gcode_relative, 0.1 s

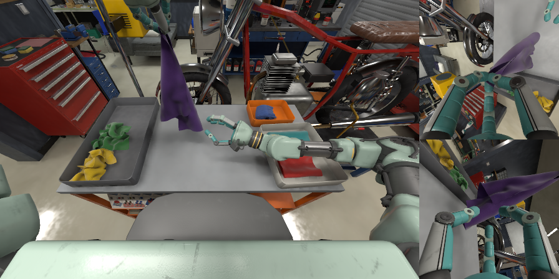R 461 -5 1111, 42 91 1, 72 -33 61, 41, tips 0 -28 146, 25 14 147, -25 14 147. L 532 115 1385, 61 -5 -79, -70 -49 -51, 0, tips 0 5 144, 7 -3 146, -9 -6 147. Base. Head 0 52. Camera 101 0 1486, 61 0 -79, 0 -100 0

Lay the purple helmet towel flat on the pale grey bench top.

T1 G91 G1 X-0.3 Y7.6 Z-1.8 A-0.4 B-3.6 C-0.8 S41.0
